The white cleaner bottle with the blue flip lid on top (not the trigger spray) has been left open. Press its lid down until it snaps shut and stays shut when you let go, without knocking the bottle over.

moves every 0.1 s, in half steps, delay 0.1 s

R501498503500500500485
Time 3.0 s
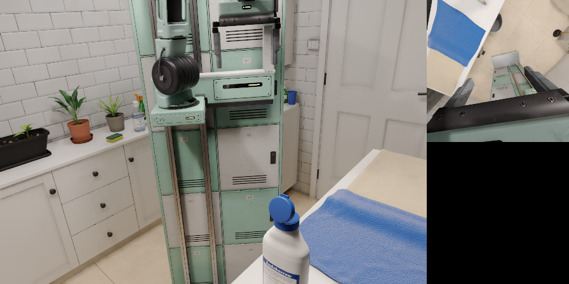C522 R518527420504600500400504497110e476445492

R501502494500498500500
R502506478500496500471
R501514459500492500500
R503518445500488500485
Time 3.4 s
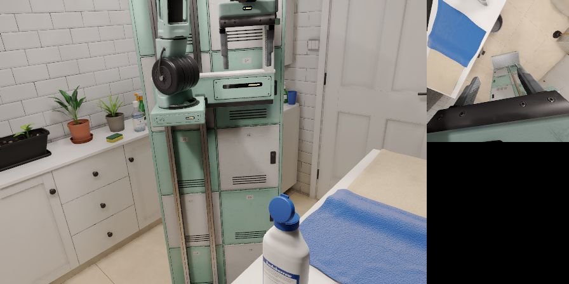C522 R518528417504600500400504495081e478445491

R501522433500486500500
R501526421500484500485
R499532413500480500500
R498536406498478499485
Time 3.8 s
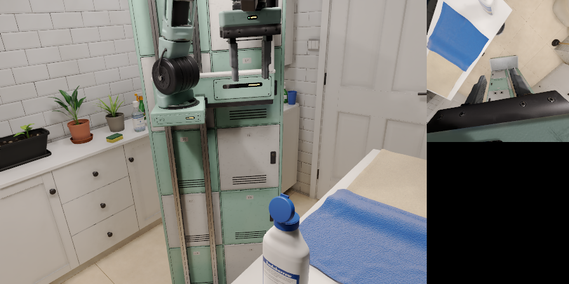C522 R518533403504600501401504485051e486448482

R501538402497476501500
R506538401497476501486
R508538402500474500500
R504536404500474500486
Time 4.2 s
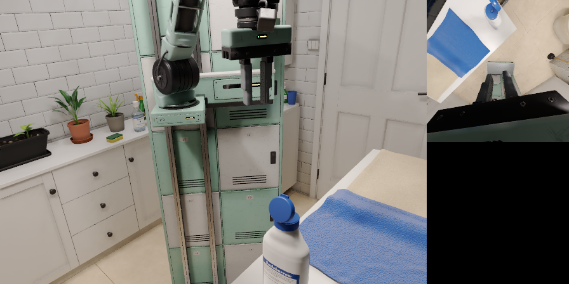C522 R519541383504600501405504469023e495456466

R503536406498472499500
R501536409498472499493
R502536415498474499500
R502534424498474499500
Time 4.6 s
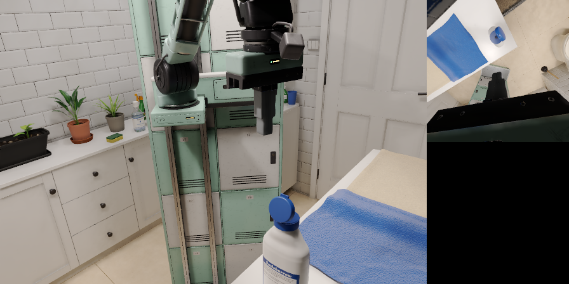C522 R520548364504600502412504452000e499468448

R503532434498474499500
R500530442498476499500
R498528452498478499500
R497526458497480501500
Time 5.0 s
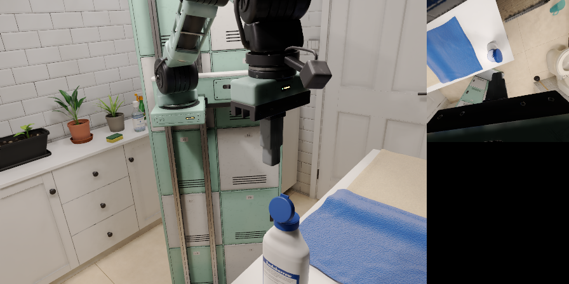C522 R520555351504600503422505438000e500479435

R497522466499482502500
R500520472500484500500
R499516478500488500500
R502512485498490499500
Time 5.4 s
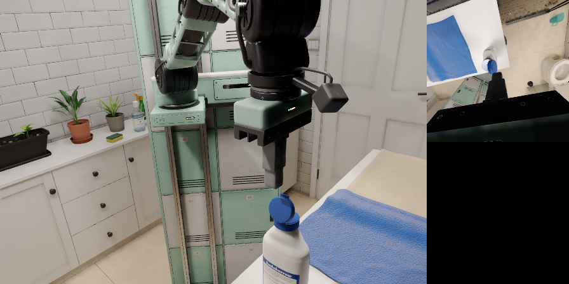C522 R520560344503600503430504429000e499488428

R502504492
R500502496500498500500
R500498500
hold
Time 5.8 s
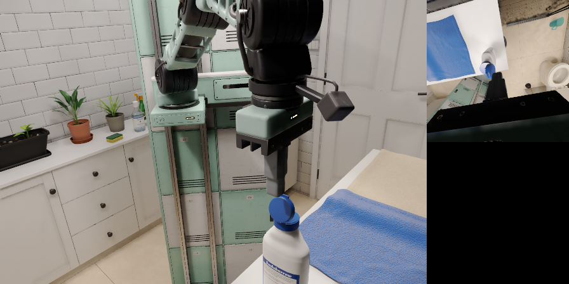C522 R520561342503600503433504426000e499491426

hold
hold
hold
R500496504
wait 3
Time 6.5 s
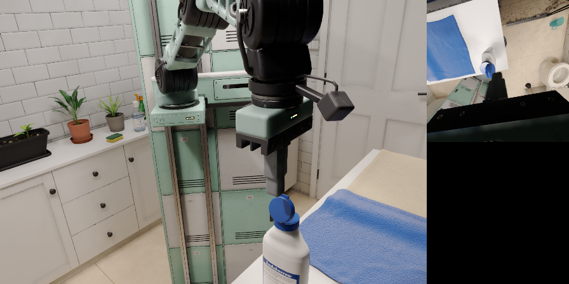C522 R520561343503600503433504426000e499491426

hold
R501502505
R500506507
R500508507
R501508505
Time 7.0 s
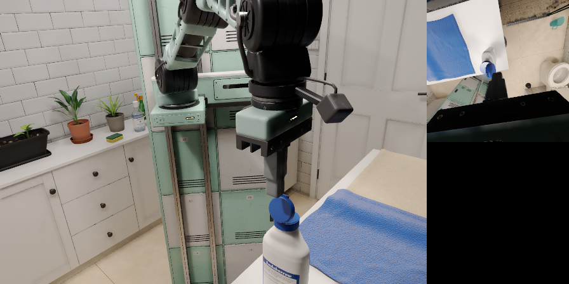C522 R520562343503600503433504426000e499491426

R501510505e510500503
R503510507
R503510507
R503510507
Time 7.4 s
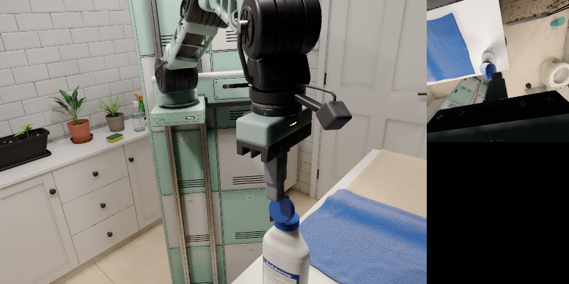C522 R520564344503600503433504426000e500491427

R503510507
R506508509
R507506511
R507504511
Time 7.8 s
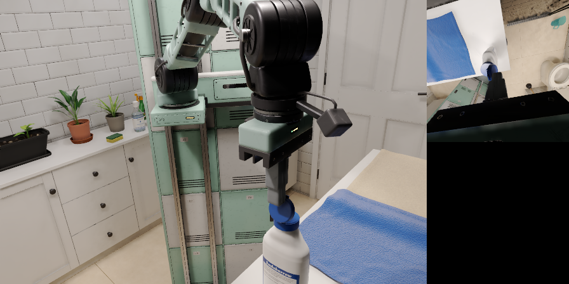C522 R521566345503600503433504426000e501490427

R507502511
R508500510
R508500510
R508500510
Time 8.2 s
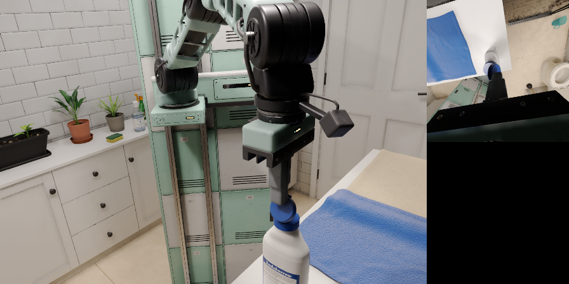C522 R522567346503600503432504426000e501489428

R508502510
R508502510
R506502509
R505504508
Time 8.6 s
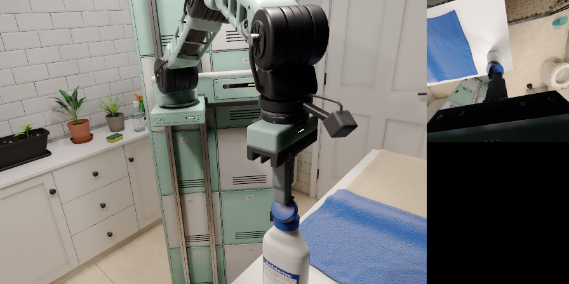C522 R524568348503600503433504426000e502488429

R505504508
R505504508
R506504509
R506506509
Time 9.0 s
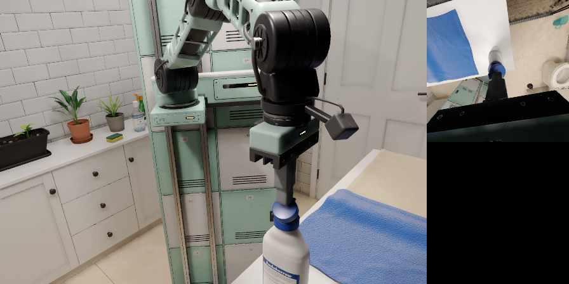C522 R525569349503600503433504426000e503488430

R505506508
R504506505
R504504505
hold
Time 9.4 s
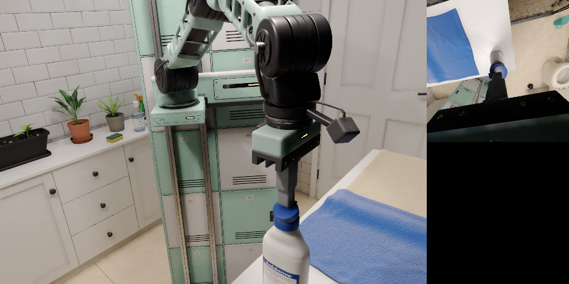C522 R526571349503600503433504426000e503488430

hold
hold
R501500503
R500502504
R500504504
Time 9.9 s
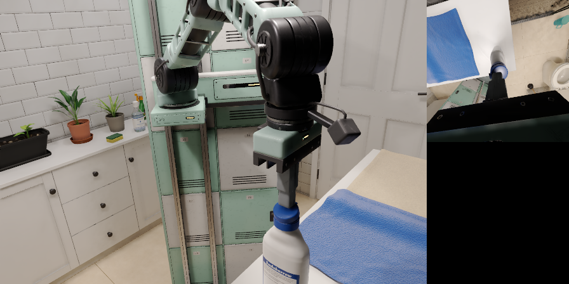C522 R526571350503600503433504426000e504488430

R499504502
R499504502
R499504502
R501502503
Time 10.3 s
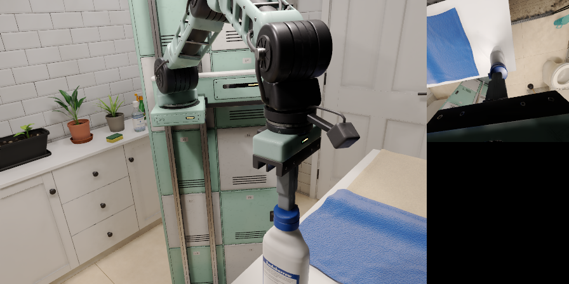C522 R526572350503600503433504426000e504488430

R500502504
R500502504
hold
R501502503
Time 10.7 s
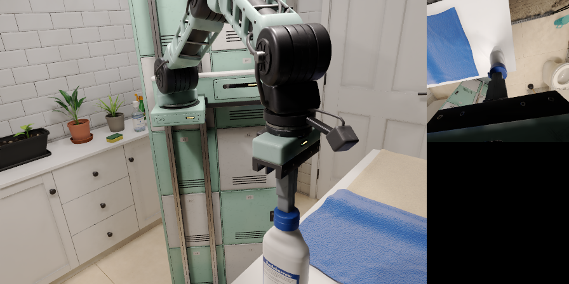C522 R526573350503600503433504426000e504489430

hold
R501502503
hold
R501504503
R501506503
hold
R501508503
hold
R501510503
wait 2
R501504503
R501498503
R501486503
